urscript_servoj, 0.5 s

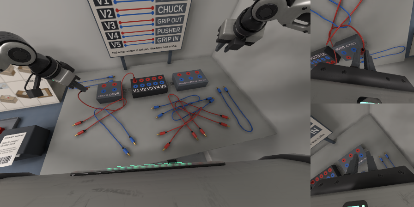R joints 99 64 -92 114 64 -80 -112, 509 -302 228, 55 -15 -82, -26 -97 0, 24. L joints 84 74 -90 116 82 -70 15, 426 297 119, 24 -13 -96, 48 88 0, 12. Torso joints 422. Base. Head -3 57. Camera 109 -4 461, 54 -3 -84, -6 -100 0
servoj([1.7207, 1.1153, -1.5995, 1.9976, 1.1150, -1.3940, -1.9612]) # right
rq_move(200) # right
servoj([1.4577, 1.2891, -1.5651, 2.0270, 1.4273, -1.2252, 0.2580]) # left
rq_move(228) # left
set_torso([0.422])
set_base([0.000, 0.000, 0.0000])
set_head([-0.0590, 1.0006])

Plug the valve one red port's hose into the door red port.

servoj([1.7201, 1.1157, -1.5999, 1.9980, 1.1143, -1.3931, -1.9608]) # right
servoj([1.5185, 1.0750, -1.5659, 1.8715, 1.5509, -1.4712, -0.2768]) # left
rq_move(254) # left
set_base([0.000, 0.000, 0.0003])
set_head([-0.0573, 0.9984])
